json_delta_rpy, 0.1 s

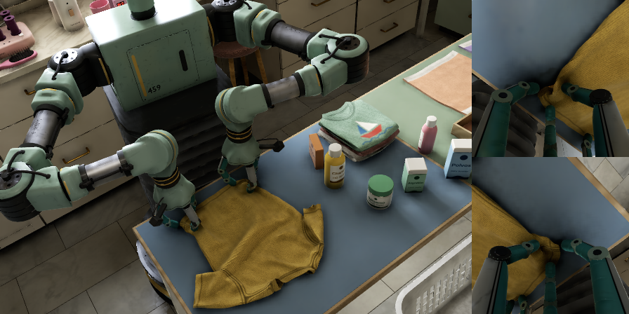R 408 -108 837, 2 7 -100, -96 -27 -4, 42, tips 0 -29 147, 25 14 147, -25 15 147. L 370 68 837, 3 -6 -100, 100 0 3, 42, tips 0 29 147, 25 -14 147, -25 -15 147. Base. Camera 1124 -199 1704, -68 23 -70, 43 89 -12

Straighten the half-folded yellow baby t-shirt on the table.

{"right": {"position": {"x": -0.3, "y": -0.1, "z": 0.3}, "grip": 0.30}, "left": {"position": {"x": 0.1, "y": -0.3, "z": -0.5}}}
